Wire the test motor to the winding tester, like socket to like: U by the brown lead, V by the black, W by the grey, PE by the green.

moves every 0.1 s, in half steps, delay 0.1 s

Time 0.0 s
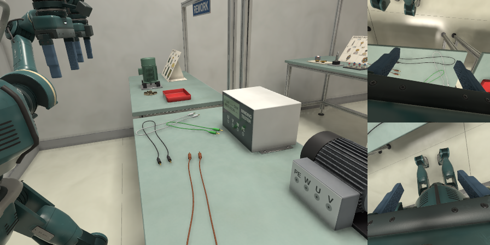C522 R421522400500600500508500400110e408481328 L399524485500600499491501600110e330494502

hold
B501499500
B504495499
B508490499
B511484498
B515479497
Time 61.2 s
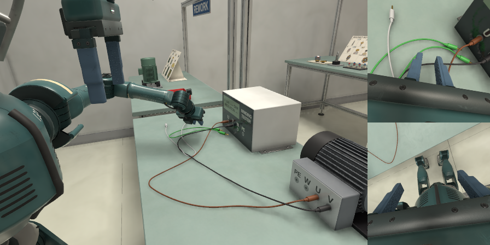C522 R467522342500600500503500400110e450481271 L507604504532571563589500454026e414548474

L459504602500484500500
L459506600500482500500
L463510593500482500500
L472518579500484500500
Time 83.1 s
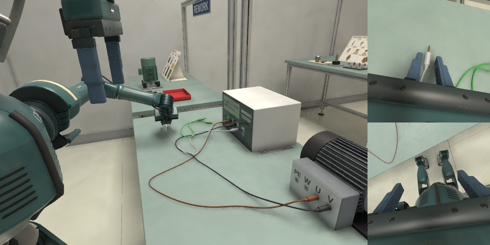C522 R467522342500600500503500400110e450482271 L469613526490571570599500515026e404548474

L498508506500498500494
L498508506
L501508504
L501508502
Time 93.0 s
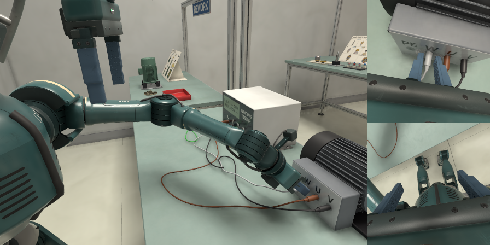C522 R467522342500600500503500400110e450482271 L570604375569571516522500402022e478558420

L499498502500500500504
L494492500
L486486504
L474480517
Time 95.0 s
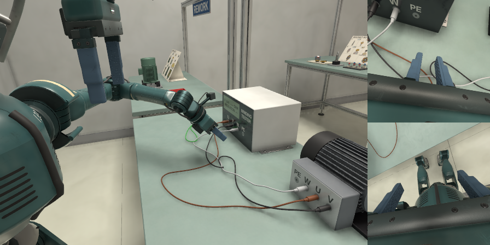C522 R467522342500600500503500400110e450482271 L527598448565574518526500404026e425550471

L448496597499498502500
L450496598499498502500
L449498599499498502500
L448498597499498502500
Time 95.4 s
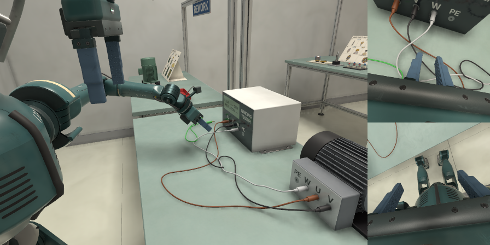C522 R467522342500600500503500400110e450482271 L516597470564575518528500404026e408548474

L449496593
L452496588499498502500
L459498580e465500498
L471498556e477504499
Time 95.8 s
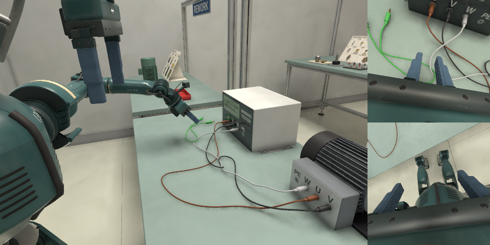C522 R467522342500600500503500400110e450482271 L505596489563576519529500404026e396545474

L481500534e485504500
L493500517
L498500506500498500500
hold
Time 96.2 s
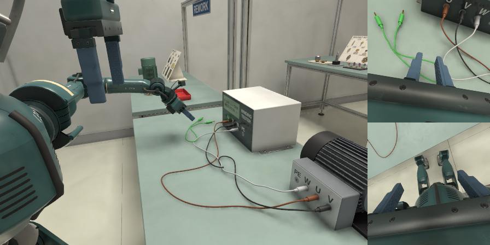C522 R467522342500600500503500400110e450482271 L502596496563576519529500404026e392546473

hold
B500501500
B502506499
B504514499
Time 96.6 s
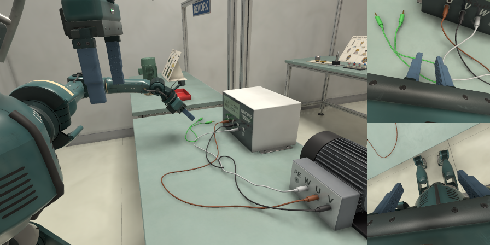C522 R467522342500600500503500400110e450482271 L502596496563575519530500405026e393546473

B506521498
B507526497
B507527497
B506523498
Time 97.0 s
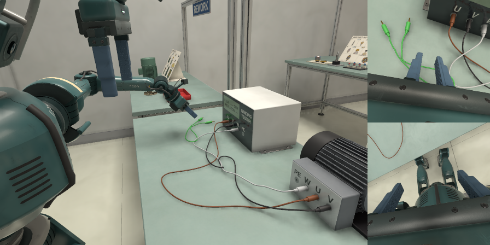C522 R469522352500600500502500400110e452482282 L506596506563576519529500404026e396546485

B504515499
B502506499
hold
hold
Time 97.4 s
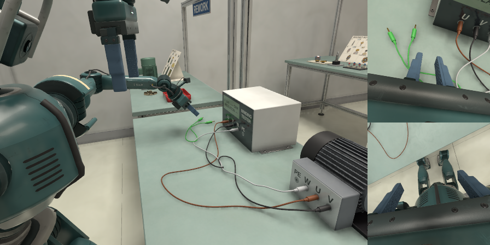C522 R470522356500600500502500400110e453482286 L507596510563576519529500404026e398546489

hold
hold
hold
hold
L506506508
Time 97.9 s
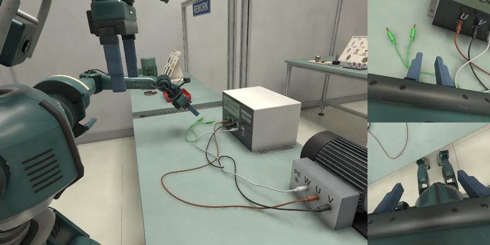C522 R470522356500600500502500400110e453482285 L507596510563576519529500404026e398546488

L513512518501500498500
L525522530501500496500
L533530543501498496500
L541540553501498496500
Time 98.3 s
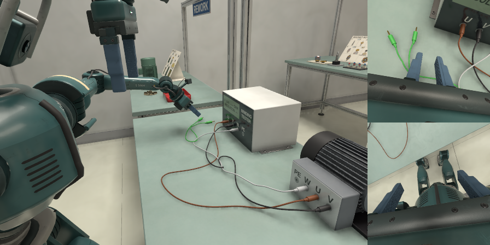C522 R470522356500600500502500400110e453482285 L511599515564574519529500404026e404547489

L545544559502498494500
L541542552504498493500
L533536539
L522526523501500496500
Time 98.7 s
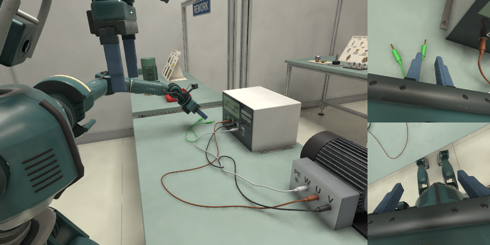C522 R470522356500600500502500400110e453482285 L520609526567572521530500405026e416549489

L513518512
L505510506
hold
hold
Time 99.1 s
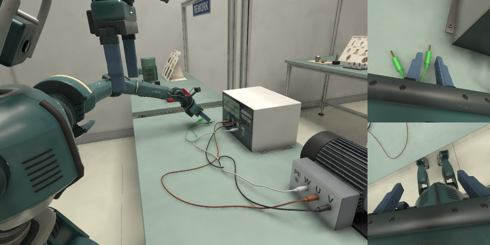C522 R470522356500600500502500400110e453482285 L523612528567571521530499405026e419550489

hold
hold
hold
L501498498
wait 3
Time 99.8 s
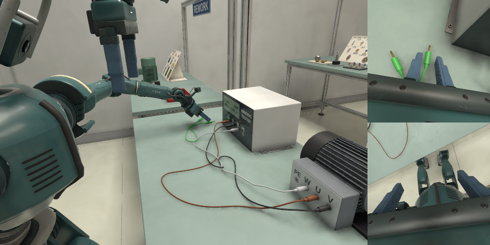C522 R470522356500600500502500400110e453482285 L523612528567571521530500405026e419550489

L502502501
L504506501500498500500
L506510502
L508510502
L508508502502500501494
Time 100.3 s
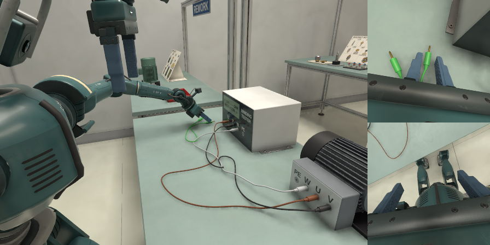C522 R470522356500600500502500400110e453482285 L524613529567571521531500405026e421551488

L506508502
L504510501
L501510502
L500508500
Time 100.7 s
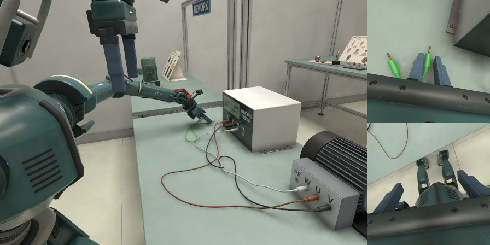C522 R470522356500600500502500400110e453482285 L525615529567571522531500405020e422551488

L500506500
L500506500
L500508500
L500502500
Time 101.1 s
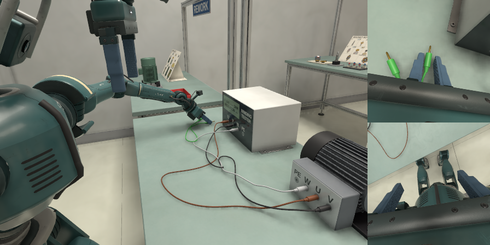C522 R470522356500600500502500400110e453482285 L525616529568570522531500405020e422552488

hold
L500502500500500500500
hold
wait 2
L500502500500500500480
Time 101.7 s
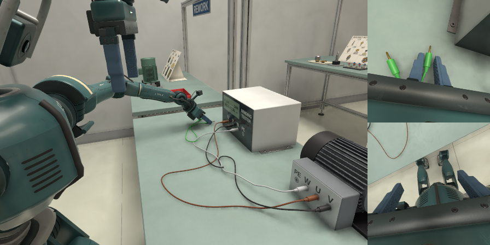C522 R470522356500600500502500400110e453482285 L525616529568570522531500405020e422551488

hold
hold
hold
hold
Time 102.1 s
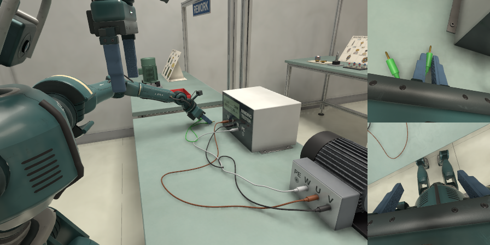C522 R470522356500600500502500400110e453482285 L525616529568570522531500405012e422551488

hold
L500490500
L501478496
L505460483
L505450468
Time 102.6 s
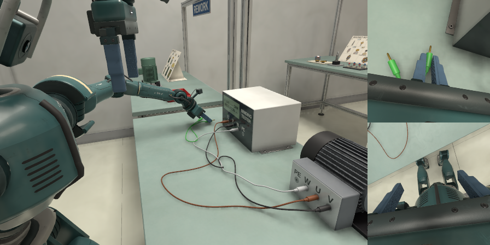C522 R470522356500600500502500400110e453482285 L525612527568570522531500405012e420550488

L506452443498502499500
L508464421498504499500
L508480407500504500500
L510490395500504500500
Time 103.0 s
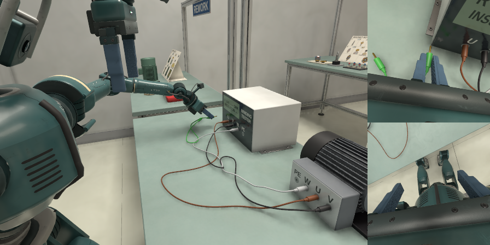C522 R470522356500600500502500400110e453482285 L527603512568570521529500404012e415548489

L510494393
L511494391500504500500
L509494390
L508494392
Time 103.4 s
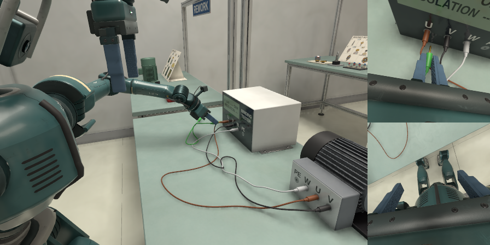C522 R470522356500600500502500400110e453482285 L528602491569570519527500404012e416548489

L510496393498504501500
L513498398
L521504414500504500500e548504491
L531510438e551504488
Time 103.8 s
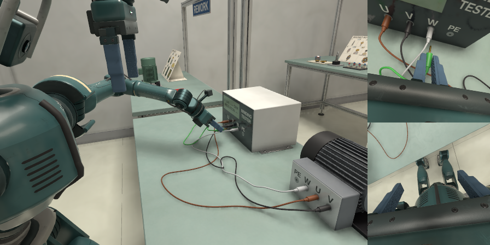C522 R470522356500600500502500400110e453482285 L531601468569570517525499403012e422550488

L539516467500504500500e548506487
L543520489e541508487
L534516499e530506490
L520508504e516502494
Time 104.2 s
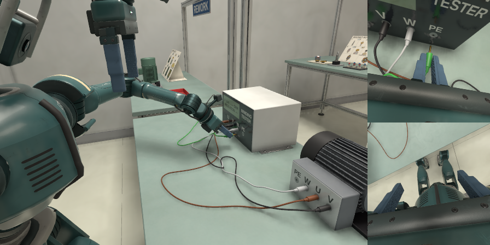C522 R470522356500600500502500400110e453482285 L539605462569570516523500403012e432551486

L510502503
hold
hold
hold
hold
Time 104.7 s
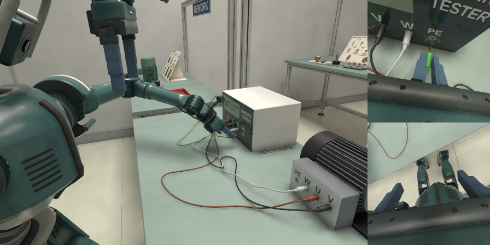C522 R470522356500600500502500400110e453482285 L541605463569570516522500403012e435551485

hold
hold
L499500502
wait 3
L504500501
L508498500
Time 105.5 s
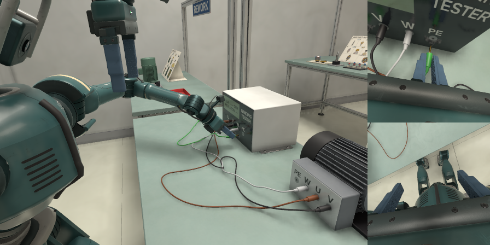C522 R470522356500600500502500400110e453482285 L541605463569570516523500403012e435551485

L510498501
L510496501
L511496499
L512498501
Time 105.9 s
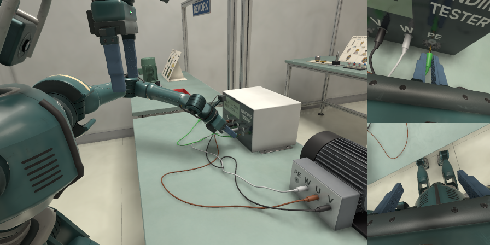C522 R470522356500600500502500400110e453482285 L543605463569570516522500403012e436551484

L512498503
L512498501
L510500501
L510500501
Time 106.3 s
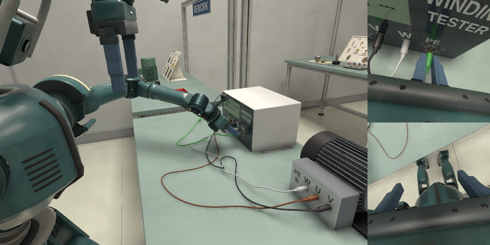C522 R470522356500600500502500400110e453482285 L546605464569570516523500403012e438552483

L512500503
L513500504
L515500504
L513500504
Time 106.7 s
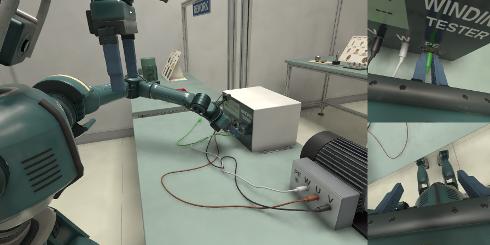C522 R470522356500600500502500400110e453482285 L548605464569571516522500403012e440552483

L513500504
L517500505
L519500506
L523500507
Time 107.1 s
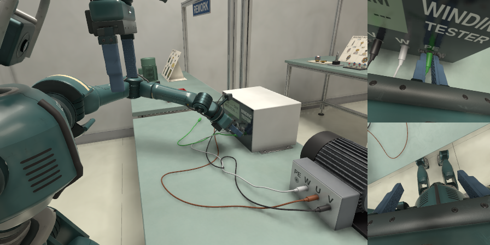C522 R470521356500600500502500400110e453482285 L549605464569571516522500403012e441552482

hold
L512500503
L510500503
L506500502
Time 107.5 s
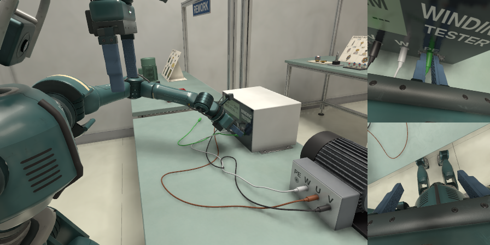C522 R470522356500600500502500400110e453482285 L549605464568571516523500403012e442552482

L502500501
L498500499
hold
hold
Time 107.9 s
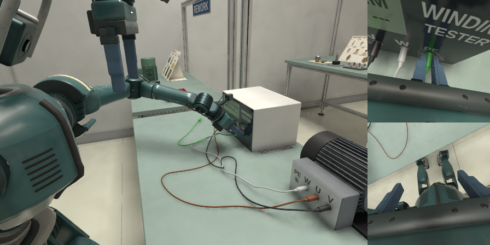C522 R471522356500600500502500400110e453482285 L549605464569570516523500403012e441552482

L498500499500500500510
hold
hold
hold
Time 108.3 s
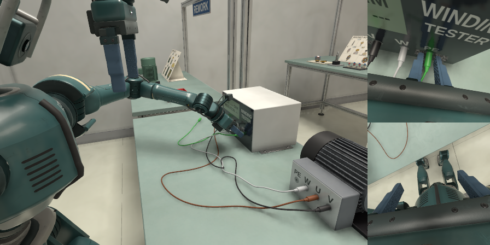C522 R470522356500600500502500400110e453482285 L549605464569570516523500403022e441552482

L498498499500500500504
L492492498
L484482497500498500500
L468472501500492500500
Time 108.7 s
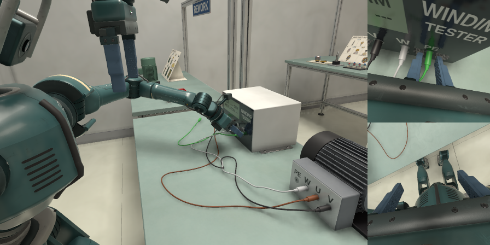C522 R470522356500600500502500400110e453482285 L547603464569570516523500403026e439551483

L455468510500484500500
L448474535500476500500
L449486560500470500500
L452500586500466500500
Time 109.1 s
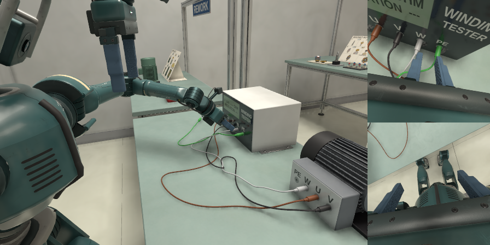C522 R470522356500600500502500400110e453482285 L537598471566570527539500408026e431550486

L457510604499464502500
L459516611499464502500
L459516611500464500500
L460514609500466500500
